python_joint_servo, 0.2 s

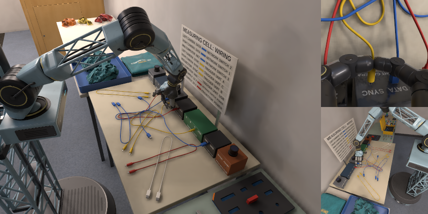R joints 8 62 35 92 -24 41 -75, 713 254 41, -16 23 -96, -27 93 26, 0, tips 0 -13 158, 30 96 175, 0 7 160, -30 96 176. Torso joints 606. Base. Camera 413 -843 909, 19 76 -62, 97 -23 1
arm.servo_j([0.142, 1.082, 0.605, 1.601, -0.420, 0.707, -1.317])
arm.gripper.move(0.000)
arm.move_thumb(0.000, -0.013, 0.158)
arm.move_index(0.030, 0.096, 0.175)
arm.move_middle(0.000, 0.007, 0.160)
arm.move_ring(-0.030, 0.096, 0.176)
torso.move(0.606)
base.move(0.000, 0.000, 0.000)

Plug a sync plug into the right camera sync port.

arm.servo_j([0.142, 1.082, 0.606, 1.599, -0.420, 0.707, -1.318])
arm.move_thumb(0.000, -0.005, 0.153)
arm.move_index(0.030, 0.095, 0.176)
arm.move_middle(0.000, -0.005, 0.152)
arm.move_ring(-0.030, 0.095, 0.176)
